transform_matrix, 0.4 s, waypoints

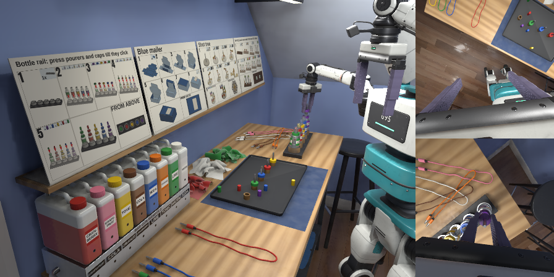R 65 -816 1054, 2 -9 -100, -98 -19 0, 30. L 331 172 1338, 0 0 -100, 0 -100 0, 128. Base. Camera 886 967 1548, -11 -93 -34, -99 12 0
right matrix: 0.190 -0.982 0.019 0.065 -0.978 -0.190 -0.086 -0.816 0.088 -0.002 -0.996 1.054; gripper: 0.030
left matrix: 1.000 0.001 0.000 0.331 0.001 -1.000 -0.001 0.172 0.000 0.001 -1.000 1.338; gripper: 0.128
base: 0.000 0.000 0.000

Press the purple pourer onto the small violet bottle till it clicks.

right matrix: 0.190 -0.982 0.019 0.065 -0.978 -0.191 -0.087 -0.815 0.089 -0.002 -0.996 1.044; gripper: 0.046
left matrix: 1.000 0.001 0.000 0.331 0.001 -1.000 -0.001 0.173 0.000 0.001 -1.000 1.337
